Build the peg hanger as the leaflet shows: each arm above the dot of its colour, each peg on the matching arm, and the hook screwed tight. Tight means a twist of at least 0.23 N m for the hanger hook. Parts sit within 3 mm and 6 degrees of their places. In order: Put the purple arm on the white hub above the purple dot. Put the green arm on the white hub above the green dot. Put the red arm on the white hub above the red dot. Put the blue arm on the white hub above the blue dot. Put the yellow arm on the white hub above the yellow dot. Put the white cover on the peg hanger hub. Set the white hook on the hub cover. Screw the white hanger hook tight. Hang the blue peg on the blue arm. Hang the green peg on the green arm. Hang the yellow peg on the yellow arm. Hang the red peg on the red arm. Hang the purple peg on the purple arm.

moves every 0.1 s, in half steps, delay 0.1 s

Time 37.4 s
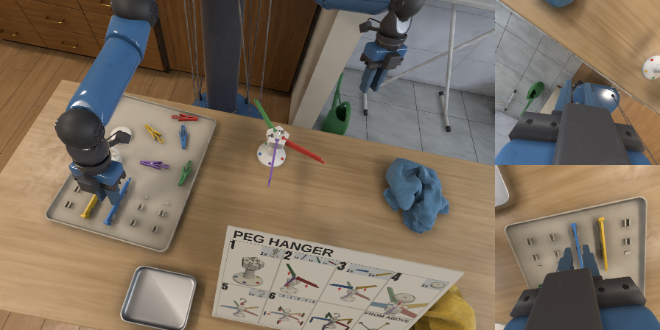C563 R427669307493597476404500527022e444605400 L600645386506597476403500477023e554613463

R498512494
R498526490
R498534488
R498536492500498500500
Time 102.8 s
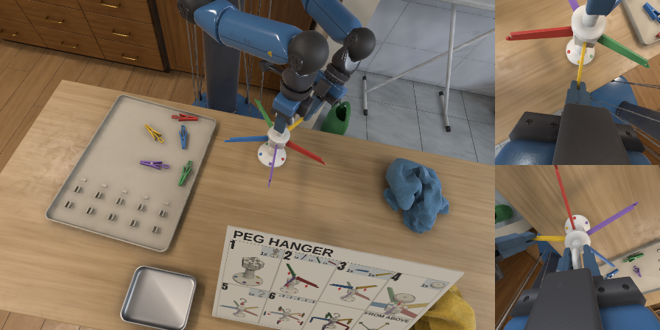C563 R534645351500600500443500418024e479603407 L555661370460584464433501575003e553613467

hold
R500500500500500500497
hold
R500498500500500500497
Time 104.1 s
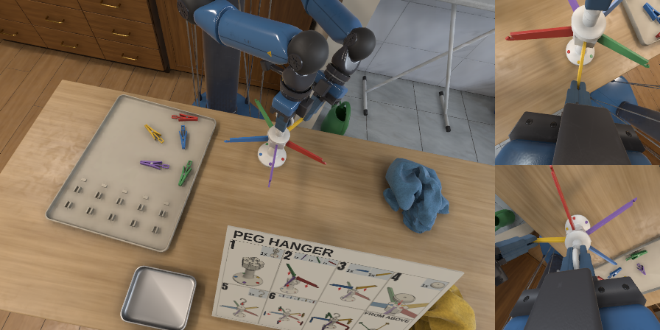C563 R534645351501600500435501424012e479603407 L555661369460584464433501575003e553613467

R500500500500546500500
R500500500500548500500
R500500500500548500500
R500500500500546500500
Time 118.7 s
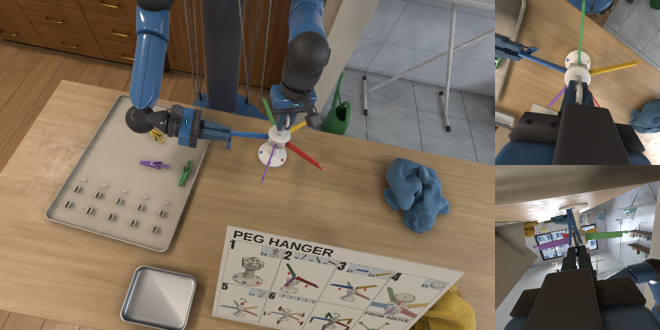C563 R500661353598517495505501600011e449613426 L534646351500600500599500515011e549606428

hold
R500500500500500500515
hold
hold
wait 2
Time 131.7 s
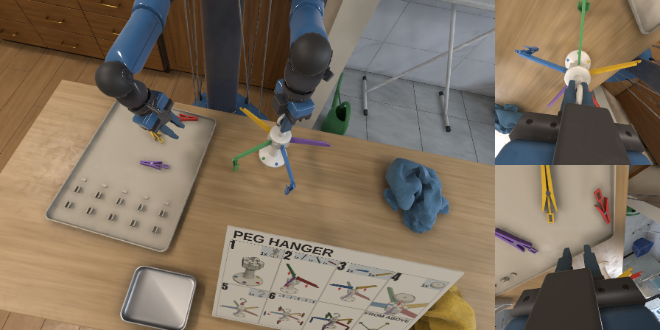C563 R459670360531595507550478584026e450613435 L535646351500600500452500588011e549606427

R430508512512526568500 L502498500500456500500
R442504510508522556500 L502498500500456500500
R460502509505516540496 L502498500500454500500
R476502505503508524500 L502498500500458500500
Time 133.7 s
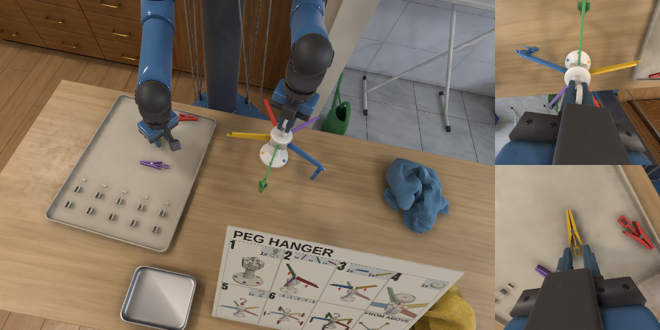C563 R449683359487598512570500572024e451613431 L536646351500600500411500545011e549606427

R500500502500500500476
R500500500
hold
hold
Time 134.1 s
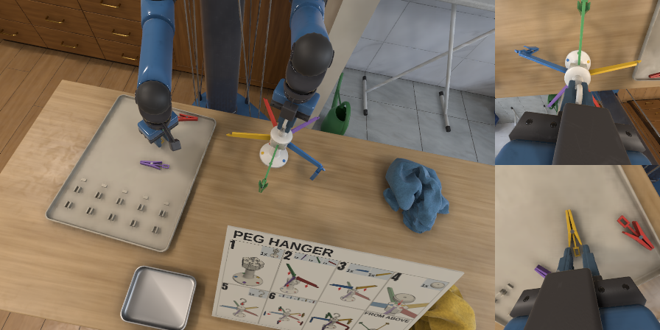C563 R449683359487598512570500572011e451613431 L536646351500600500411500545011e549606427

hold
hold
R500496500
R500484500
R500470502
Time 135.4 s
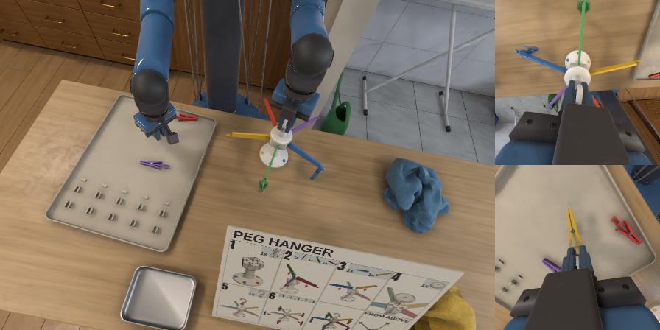C563 R449674359488599512569499572011e450613432 L536646351500600500411500545011e549606427

R538478495495484460500
R548470492492478444500
R558464492486474432500
R564462492482472429500
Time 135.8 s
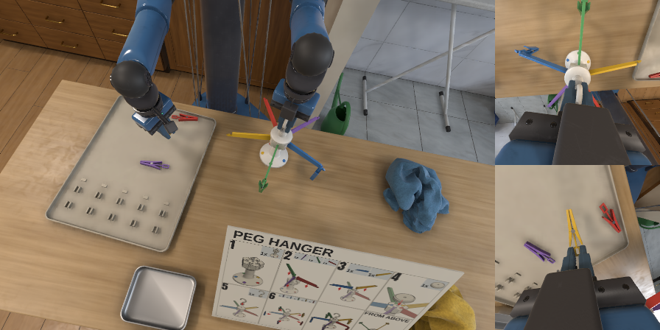C563 R460668357528596507551479583011e450613433 L536646351500600500411500545011e549606427

R564464490478474427500
R564466490474474427500
R562472490470478427500
R560476492468482427500
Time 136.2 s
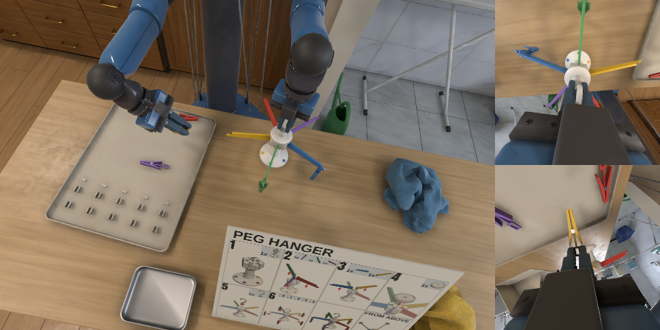C563 R474661355573568501520477595011e449613433 L536646351500600500411500545011e549606427

R558480492464486427500
R558484492464488431500
R558496492470494447500
R560506494481498467500
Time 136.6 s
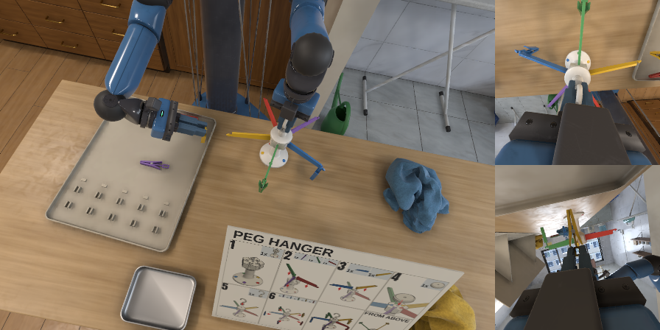C563 R487658353597525496505497600011e448613428 L536646351500600500411500545011e549606427

R554508498491500484500
R540504499498500496500
R522502501
hold
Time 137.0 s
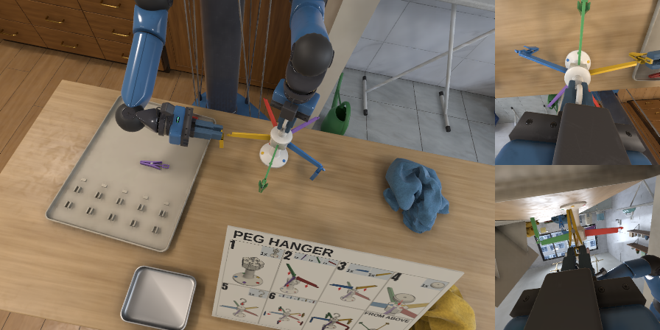C563 R496659353598518496504500600011e448613426 L536646351500600500411500545011e549606427

hold
hold
hold
R506500500
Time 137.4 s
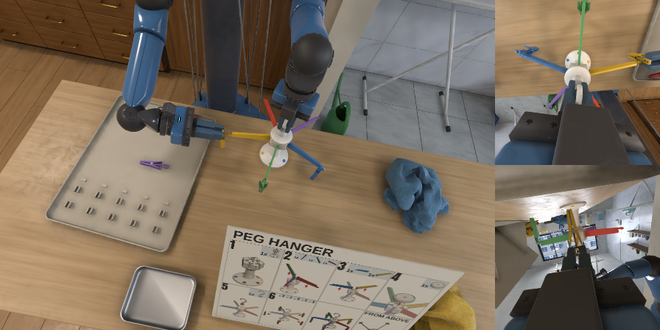C563 R496659353598518496504500600011e448613426 L536646351500600500411500545011e549606427

R512500500
R514500500
R514500500
R514498500
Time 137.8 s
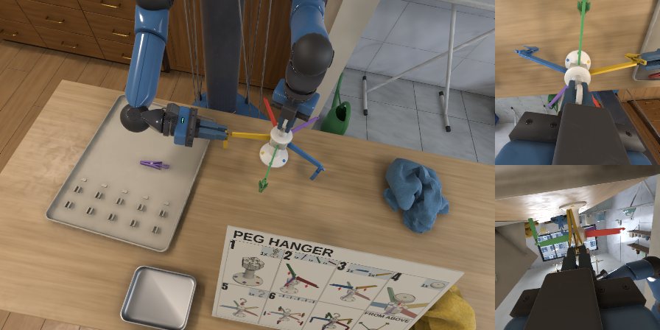C563 R499659353598518496504500600011e449613426 L536646351500600500411500545011e549606427

R514498500
R514500500
R512500500
R506506500
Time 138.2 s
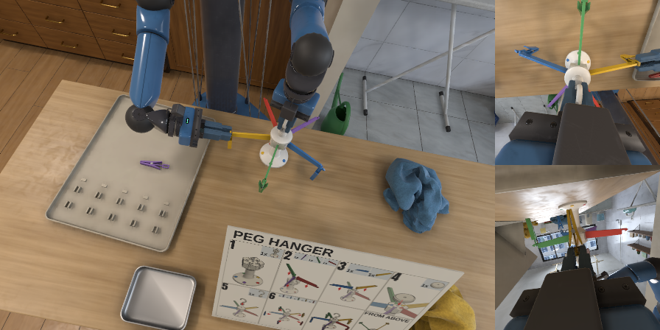C563 R502659352598518496504500600011e449613426 L536646351500600500411500545011e549606427

R502510500
R500508502
hold
hold
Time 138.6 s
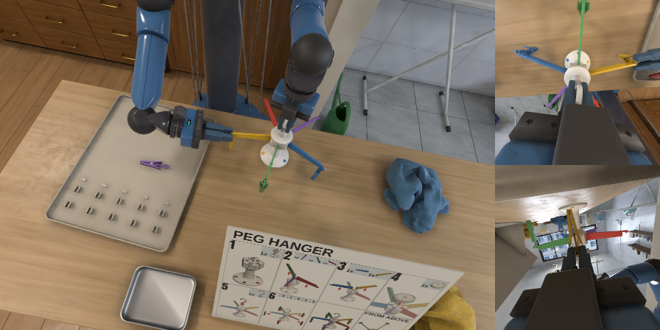C563 R502661352598518496504500600011e449613426 L536646351500600500411500545011e549606427

hold
R500500500498500500515
hold
hold
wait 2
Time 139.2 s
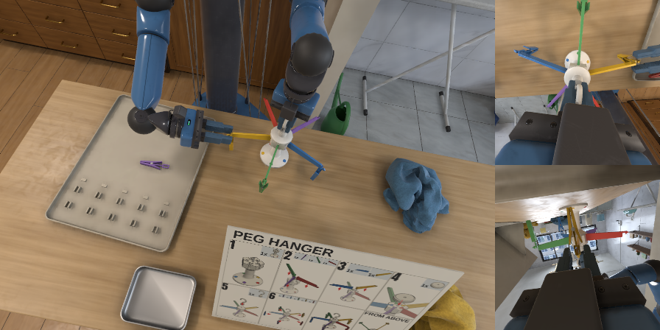C563 R502661352598518495504501600026e449613425 L536646351500600500411500545011e549606427

hold
hold
hold
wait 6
R490498500
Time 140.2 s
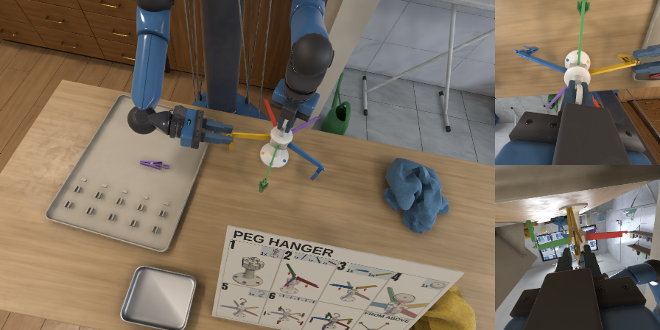C563 R502661352598518495504501600026e449613425 L536646351500600500411500545011e549606427

R474496501
R458496505492498504500 L500498500500496500500
R446500512474494513500 L500496500500488500500
R451506518457488521500 L500498500500480500500
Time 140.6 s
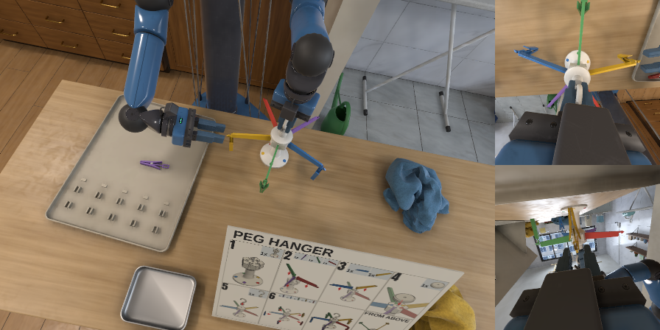C563 R493661353598522496502510599026e448613427 L536646351500600500409500541011e549606427

R465510521441482530500 L500498502500474500500
R475512525433476534500 L500498502500466500500
R479512525431472534500 L502498500498460500500
R479512523433468534500 L502498500498456500500
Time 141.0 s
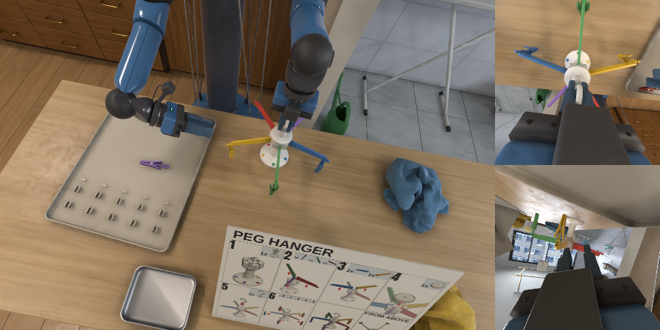C563 R487663358590543496479553582026e450613435 L536646351500600500401500517011e549606427

R477512523437464534500 L500496500500454500500
R475510523439460536500 L500498500500454500500
R475510523441456536500 L500498500500454500500
R475510525445452534500 L500498500500454500500
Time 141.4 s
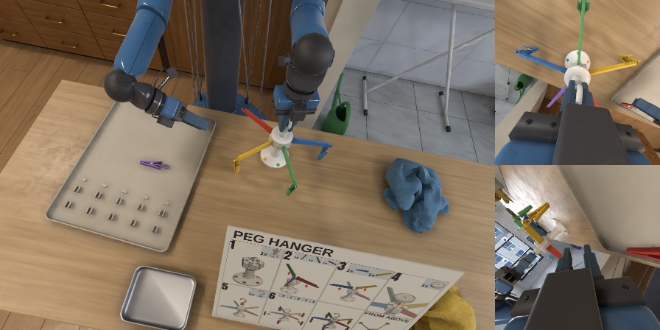C563 R482665363579561496447571546026e451613441 L536646351500600500401500486011e549606427

R475512525447448534500 L500498500500454500500
R475510523451444536500 L502498500500456500500
R475510523455442535500 L502498502500456500500
R475510523457440533500 L502498502500458500500
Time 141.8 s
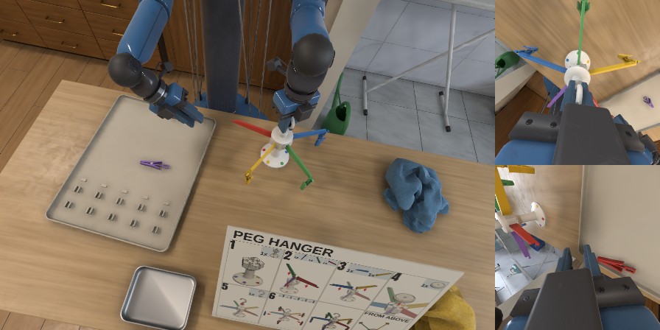C563 R476668368559581497420558484026e452613449 L537646351500600500414500449011e549606427

R473508525461436533500 L500498502500464500500
R473508525467434533500 L500498500500470500500
R475508523469432533500 L500496500500478500500
R475508523473430533500 L500496500500486500500
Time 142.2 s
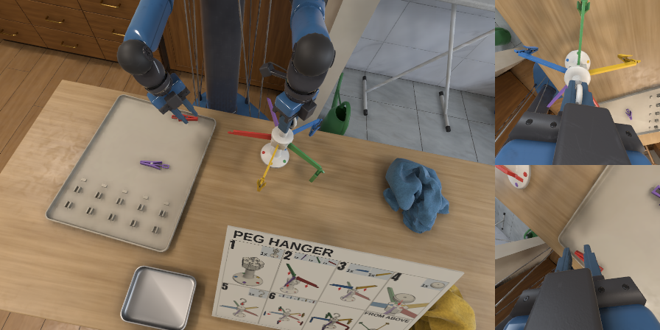C563 R470670374538592498431527433026e451612455 L537646351500600500428500431011e549606427

R473506523479430535500
R473506523483430533503
R473506523487432530500
R477504519493442526500
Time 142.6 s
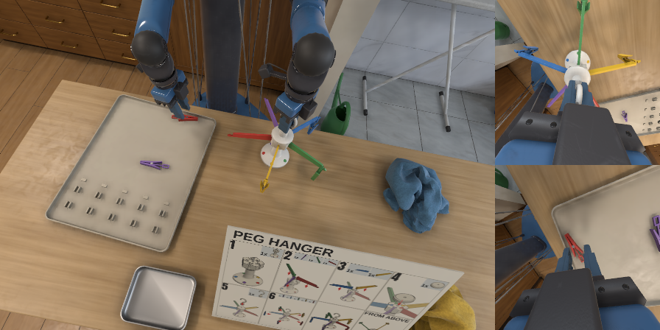C563 R465671378518598499466505406026e449611458 L537646351500600500430500429011e549606427

R484502515497456518500
R490500508498474510496
R496500504
R500500502500498502500
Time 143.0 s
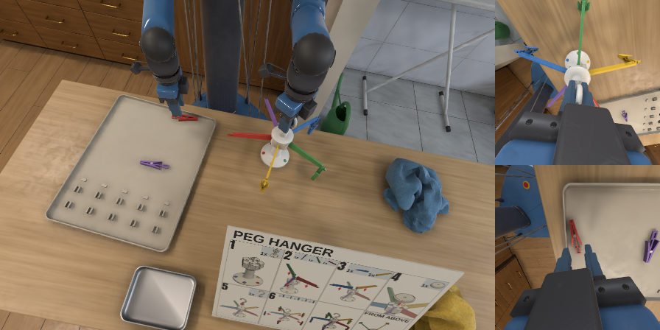C563 R461672381506600499493500400029e447610460 L536646351500600500430500429011e549606427

R500500500500500502506
hold
hold
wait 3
R490512502
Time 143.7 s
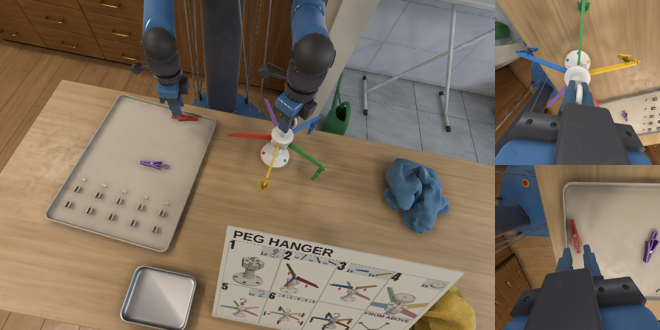C563 R461672381505600500493500400025e447610460 L537646351500600500430500429011e549606427

R478526503
R474534503
R478536503
R488536502
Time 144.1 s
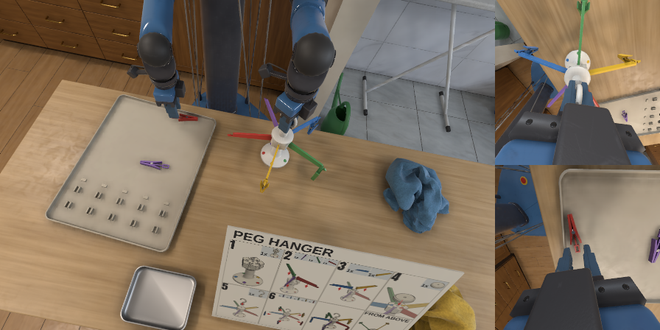C563 R457678381505600500493500400025e449610460 L537646351500600500430500429011e549606427

R496530500
R500516500
hold
hold
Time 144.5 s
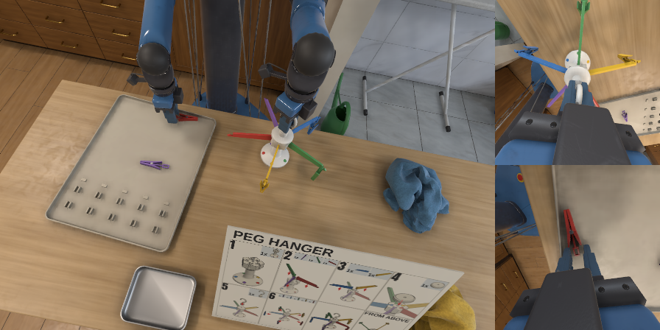C563 R456683381505600500493500400025e449611460 L537646351500600500430500429011e549606427

R500500500500500500476
hold
hold
hold
hold
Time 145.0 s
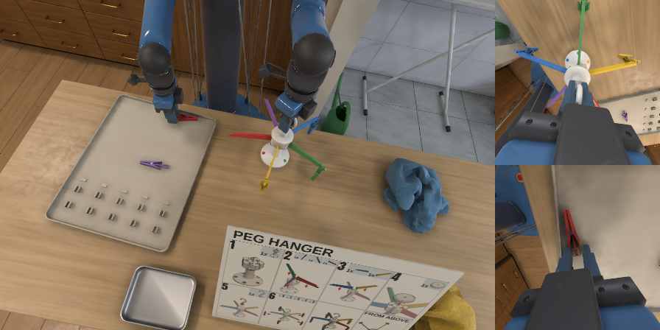C563 R456683381505600500493500400011e449611460 L536646351500600500430500429011e549606427

hold
R500496502
R500484502
R498470500
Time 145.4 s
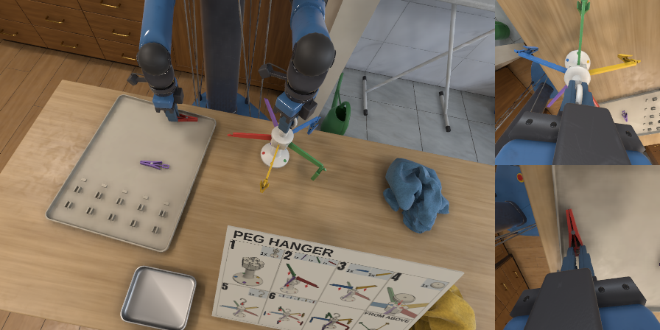C563 R456682381505600500493500400011e449610460 L537646351500600500430500429011e549606427

R498464500
R500466500
R500480502
hold
